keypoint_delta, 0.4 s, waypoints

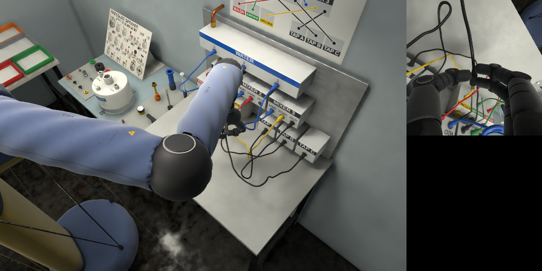R 31 936 703, 0 99 12, -100 -1 5, 6, tips 0 -17 159, 15 10 161, -15 14 161. Base. Camera 1961, -5 80 60, 100 6 0

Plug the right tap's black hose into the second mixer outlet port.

R536496531499500496512500504t500507496i500493496m500494497 B500500500
